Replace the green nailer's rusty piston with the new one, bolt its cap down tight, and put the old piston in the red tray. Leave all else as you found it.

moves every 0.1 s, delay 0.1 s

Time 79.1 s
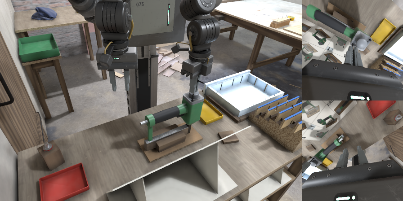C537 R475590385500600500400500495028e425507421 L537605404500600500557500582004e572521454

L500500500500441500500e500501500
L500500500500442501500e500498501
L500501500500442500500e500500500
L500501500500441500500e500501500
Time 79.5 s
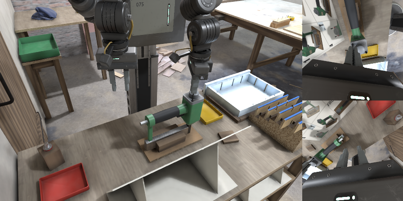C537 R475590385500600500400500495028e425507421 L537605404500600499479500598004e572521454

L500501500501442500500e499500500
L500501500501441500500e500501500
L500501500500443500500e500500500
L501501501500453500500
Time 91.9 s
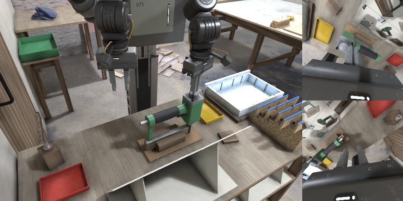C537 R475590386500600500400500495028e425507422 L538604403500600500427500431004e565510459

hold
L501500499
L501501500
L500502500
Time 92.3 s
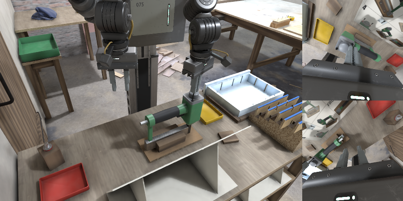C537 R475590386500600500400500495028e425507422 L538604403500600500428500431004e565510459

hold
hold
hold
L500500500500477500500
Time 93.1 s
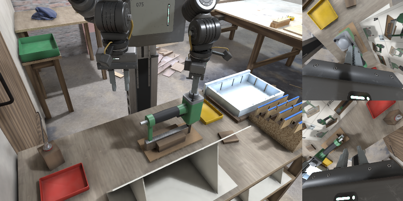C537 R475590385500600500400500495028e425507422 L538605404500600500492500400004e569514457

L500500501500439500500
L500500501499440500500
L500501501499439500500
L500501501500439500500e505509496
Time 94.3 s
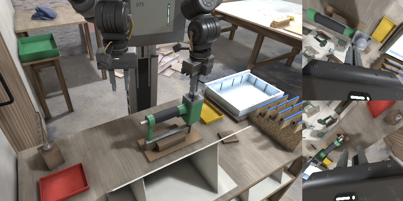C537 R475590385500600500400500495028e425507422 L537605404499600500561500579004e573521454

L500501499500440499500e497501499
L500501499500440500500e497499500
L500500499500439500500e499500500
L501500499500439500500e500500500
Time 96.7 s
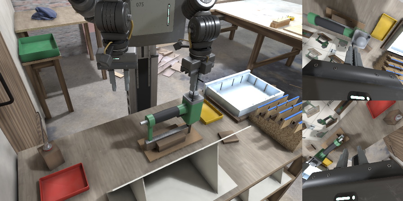C537 R475590385500600500400500495028e425507422 L538603404500600500592500539004e567512458

L500500501500563500500e500499500
L500499500500564500500e500500500
L501500500500563500500e500500500
L501500500500563500500e500500500
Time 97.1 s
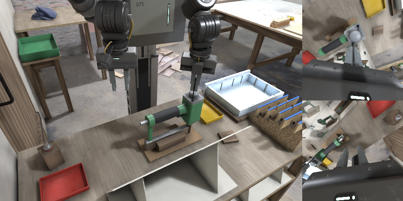C537 R475590385500600500400500495028e425507421 L538603404500600500593500463004e567511458

L501500500500564500500e500500500
L501499499500563500500e500501500
L501500499500563500500e500501500
L500500500500563500500e501501499
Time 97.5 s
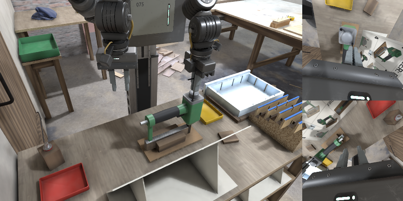C537 R475590385500600500400500495028e425507422 L538603404500600500520500402004e567512458

L500500500500564500500
L500500500500564500500
L500500500500560500500
L499500500500539500500
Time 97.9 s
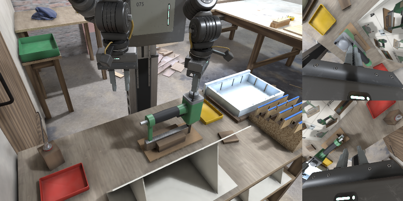C537 R475590385500600500400500495028e425507421 L538603403500600500437500422004e565509459

L500501500500516500500
L500504500
L500505500
L500503500
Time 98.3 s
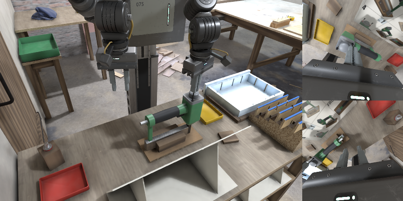C537 R475590385500600500400500495028e425507421 L538604403500600500427500432004e564509459

hold
hold
L500501501500476500500
L500500501500453500500
L501500501500440500500
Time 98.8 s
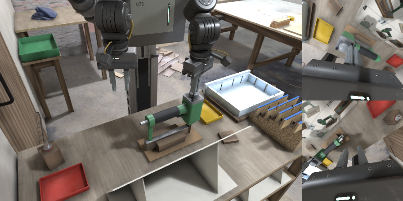C537 R475590385500600500400500495028e425507421 L538605403501600499442500418004e566510459

L501500501500439501500
L500500501500439501500
L500500501500440500500
L500500501500439500500
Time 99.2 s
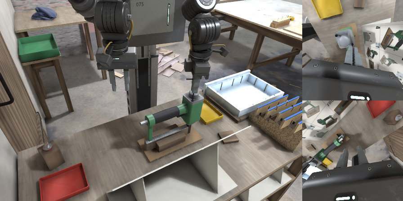C537 R475590385500600500400500495028e425507421 L538605404500600500523500403004e570515456

L500501501500439500500
L499501501500439501500
L499501501500440500500e504509497
L499501500500441500500e500503499
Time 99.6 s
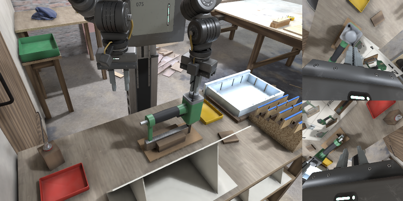C537 R475590385500600500400500495028e425507421 L538605404500600500589500454004e572520454

L499501500500440500500e499501500
L499501500500439500500e499501499
L499501500500440500500e499501499
L499501500500439500500e500502499
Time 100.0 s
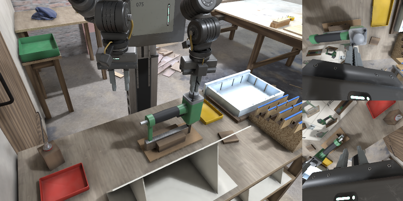C537 R475590386500600500400500495028e425507421 L538605404500600500594500535004e572521454

L499501500500440500500e500501500
L499501499500440500500e499499501
L500501499500440500500e499500500
L500500499500439500500e500501500
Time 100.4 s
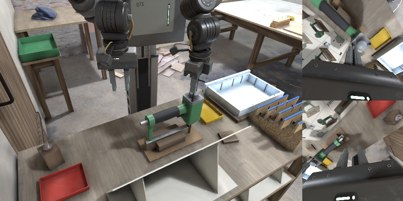C537 R475590386500600500400500495028e425507421 L537604404500600500536500593004e572521454

L500500500500439500500e500500500
L500500500500439501500e500499500
L500500500500440500500e501500500
L500500500500440500500e500500500
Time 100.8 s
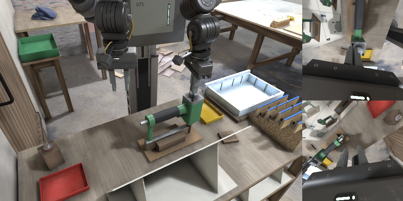C537 R475590385500600500400500495028e425507421 L537604403500600500454500589004e572521454

L501500500500441500500e500502499
L501500500500452501500e500500500
L500500500500464501500
L500497500500480500500
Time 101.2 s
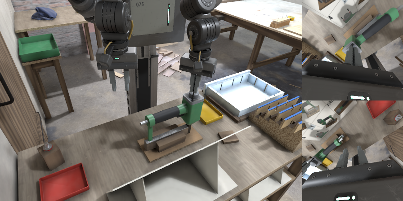C537 R475590385500600500400500495028e425507422 L538604403500600500406500534004e572521454

L499495500500496500500
L499495500500524500500
L499497501500548500500
L500499502500560500500
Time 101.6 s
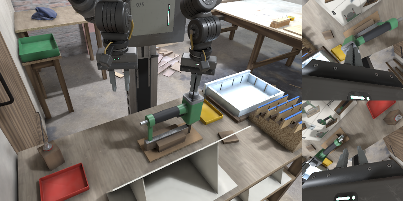C537 R475590385500600500400500495028e425507422 L537603403500600500410500543004e571519455

L500499501500563500500
L500500501500563500500e492484507
L500500501500563500500
L500499501500564500500
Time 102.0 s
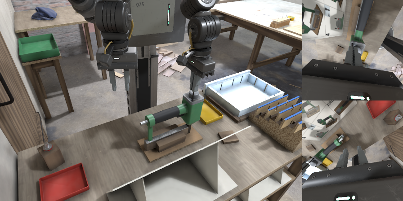C537 R475590385500600500400500495028e425507421 L537603404500600500475500597004e568513457

L500499501500563500500e496493504
L501499501500563500500e500497502
L501500500500563500500e502500500
L501500500500564500500e502500500
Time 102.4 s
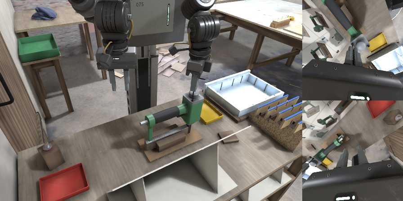C537 R475590385500600500400500495028e425507421 L537603404500600500559500580004e567511458

L500500500500564500500e500499501
L500500501500563500500e500499501
L501500501500563500500e501499501
L501500500500563500500e502501500
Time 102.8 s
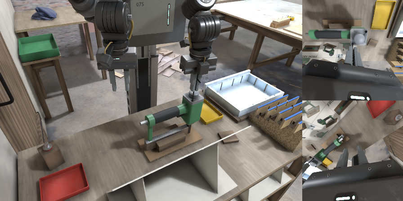C537 R475590385500600500400500495028e425507421 L538603404500600500600500504004e567511458

L501499500500564500500e502501500
L501499500500563500500e500500500
L500499500500563500500e499499500
L500500499500564500500e499499500
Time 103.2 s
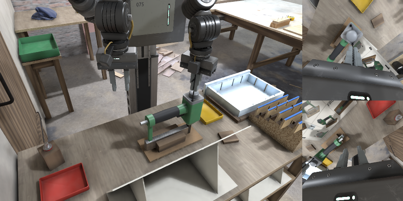C537 R475590385500600500400500495028e425507422 L538603404500600500566500425004e567511458

L500500499500563500500e500501499
L500500499501563500500e500502499
L500500499501563500500
L500500499500564500500e494494503
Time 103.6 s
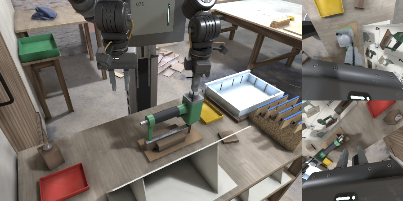C537 R475590385500600500400500495028e425507421 L538603404500600500484500401004e567511458

L500500500500560500500
L500501500500539500500
L500502500500516500500
L500503500
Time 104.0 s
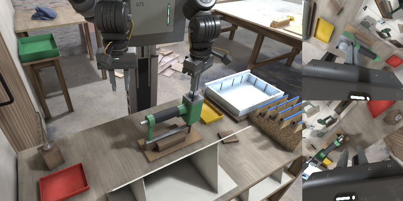C537 R475590386500600500400500495028e425507421 L538603403500600500426500433004e564509459

L500504500
L500503500
hold
hold
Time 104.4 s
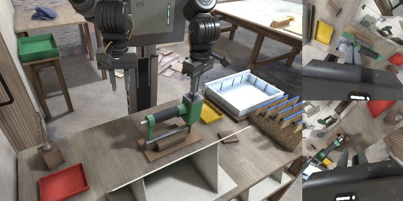C537 R475590385500600500400500495028e425507421 L538604403500600500425500434004e564510459

L500500500500476500500
L500501500500452500500
L500501501500440501500
L500501501499439501500
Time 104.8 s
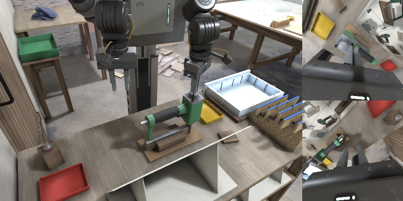C537 R475590386500600500400500495028e425507421 L538604403501600500459501409004e567512457

L500501501500439501500
L500501501500439500500
L500501501500438500500
L500501501500439500500
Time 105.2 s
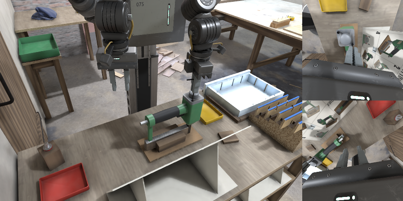C537 R475590385500600500400500495028e425507421 L538604404501600500541500409004e571518455

L500501501500438501500e507511496
L500501501500439501500e505506498
L500501500500438500500e502501500
L500501500500438500500e499499500
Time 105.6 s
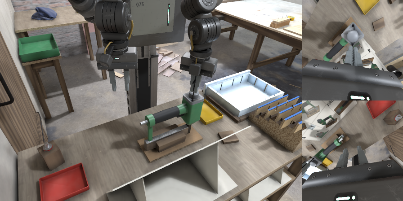C537 R475590385500600500400500495028e425507421 L538604404499600500596501472004e573520454

L500501500500439499500e499501500
L500501500500439499500e499501500
L500501499500439500500e498500499
L500501499500439500500e499500500
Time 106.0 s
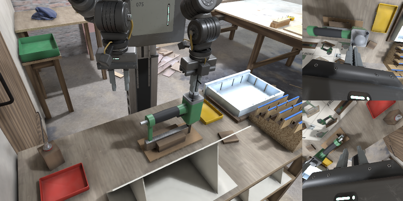C537 R475590385500600500400500495028e425507422 L537604404500600500584500554004e572520454

L500501499500439500500e499501499
L500501499500439500500e499501499
L500501499500438500500e499502499
L500501499500438500500e499501499
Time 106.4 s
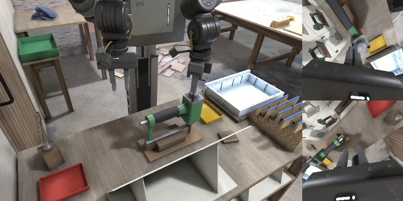C537 R475590386500600500400500495028e425507421 L537604404500600500515500599004e572521454

L500501499500439500500e499500500
L500500499500439500500e499500500
L500500499500439500500e500501500
L501500499500441500500e500499500
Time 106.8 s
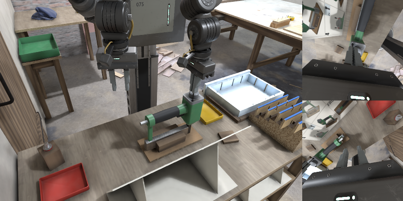C537 R475590386500600500400500495028e425507422 L537604403500600500435500576004e572521454

L501500500500451500500
L501500500500463500500
L501497500500480500500
L500495500500496500500
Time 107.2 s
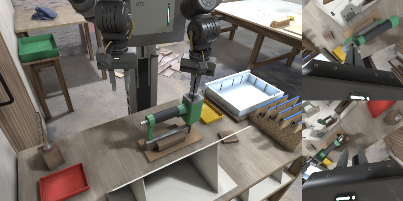C537 R475590385500600500400500495028e425507421 L538604403500600500403500523004e572522453

L500495501500523500500
L499496501499548500500
L499499502500561500500
L500499501500562500500e493485506
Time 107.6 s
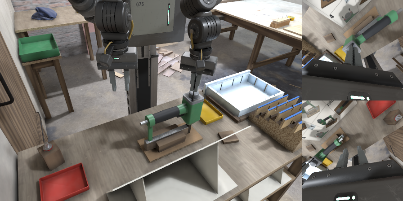C537 R475590386500600500400500495028e425507421 L537603403500600500420500560004e571519455

L500500500500563500500
L500499500500564500500
L499499502500564500500
L500499502500562500500
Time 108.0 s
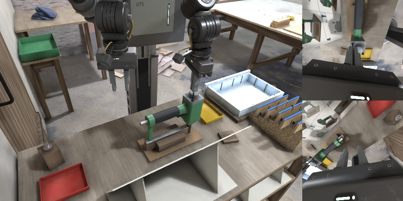C537 R475590385500600500400500495028e425507421 L537603404500600500496500600004e568513457

L500500501500563500500e497493504
L501500500500564500500e499498501
L501500500500564500500e501500500
L501500500500562500500e501500500
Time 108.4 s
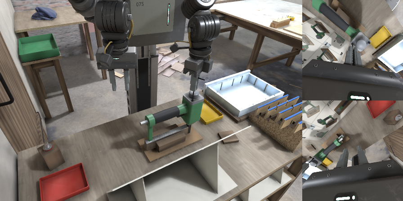C537 R475590385500600500400500495028e425507421 L537603404500600500575500566004e567511458

L501500500500563500500e501501500
L501500500500564500500e501501500
L501500500500563500500e501500500
L501500500500563500500e501500500
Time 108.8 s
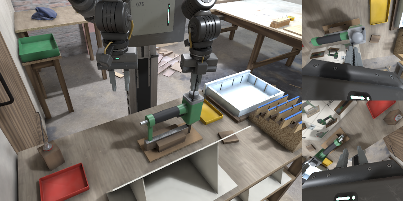C537 R475590385500600500400500495028e425507421 L538603404500600500599500484004e567511458

L501500500500564500500e501500500
L500500500500563500500e500500500
L500499500500563500500e500499501
L500499500501564500500e499499501
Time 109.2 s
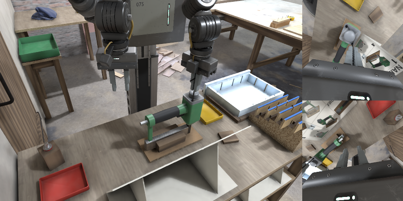C537 R475590385500600500400500495028e425507421 L538603404500600500550500414004e567511458

L500500500501564500500e499500500
L500500499500564500500e500501499
L500500499500563500500
L500500499500559500500
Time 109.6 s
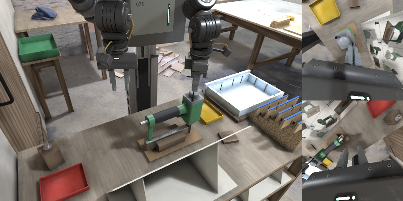C537 R475590385500600500400500495028e425507421 L538603403500600500464500407004e567511458

L499501500500539500500
L499502501
L500503501
L501504501500500500500
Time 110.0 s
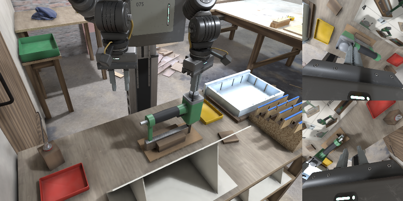C537 R475590386500600500400500495028e425507421 L538603403500600500427500432004e565509459

hold
hold
L501502500
L501500500
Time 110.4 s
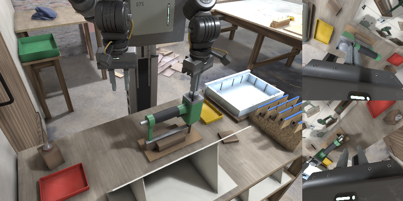C537 R475590386500600500400500495028e425507421 L538604403500600500427500432004e565509459

L501500499
hold
L500501499
L500501499
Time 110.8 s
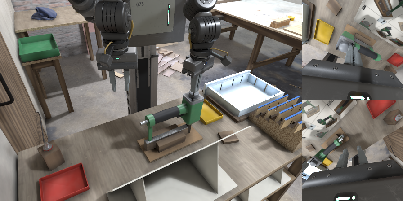C537 R475590385500600500400500495028e425507421 L538604403500600500427500432004e565509459

L500502499
L500503500
hold
hold
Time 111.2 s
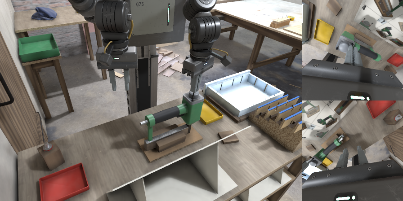C537 R475590386500600500400500495028e425507421 L538604403500600500427500432004e565510459

hold
hold
hold
L500500500500477500500
L501500501500453500500
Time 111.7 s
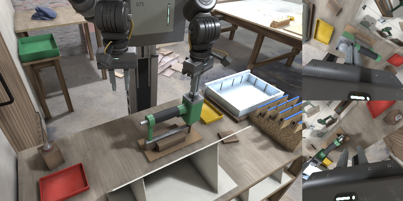C537 R475590386500600500400500495028e425507421 L538604403501600500434500425004e565510458

L500500501500440500500
L500500501500439501500
L500500501500439500500
L500500501499439500500
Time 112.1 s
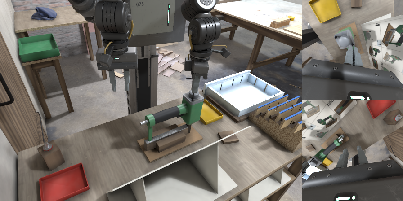C537 R475590385500600500400500495028e425507421 L538604404500600500512500401004e569515456

L500500501499439500500
L500500500500438500500
L500501500500439501500e504509496
L499501500500439500500e502504499
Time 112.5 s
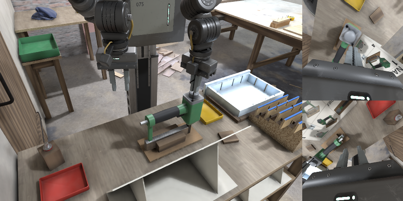C537 R475590385500600500400500495028e425507421 L538604404500600501583500445004e572520454

L499501500499439500500e501501500
L499500500500440500500e500500500
L499500500500440500500e500499500
L499501500500440500500e499499500
